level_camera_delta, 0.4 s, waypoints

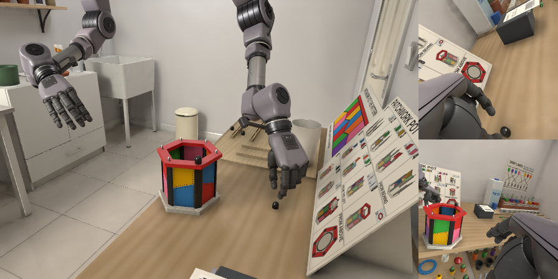R -334 243 702, 46 89 -2, 43 -24 -87, 96, tips 15 -12 123, 26 105 124, 5 106 125, -16 106 122, -40 102 103. L 179 371 570, 0 100 0, -29 0 96, 14, tips 15 -26 124, 22 -67 125, 5 -43 74, -11 -40 66, -27 -37 59. Base. Camera 426, 1 39 92, 100 -2 0

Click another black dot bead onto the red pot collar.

R500500500t500500500i500500500m500500500r500500500 L501539499500500500501t500500500i500500500m500500500r500500500l500500499 B500500500
